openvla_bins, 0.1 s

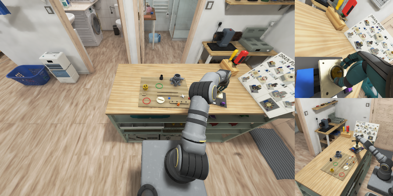R 539 -60 785, -1 59 81, 95 -25 19, 36, tips 13 15 104, 20 64 105, 5 64 105. Base. Head 0 53. Camera 678, 0 -60 -80

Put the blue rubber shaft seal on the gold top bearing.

128 125 123 128 128 128 114 128 128 128 128 128 128 128 128 128 128 128 128 128 128
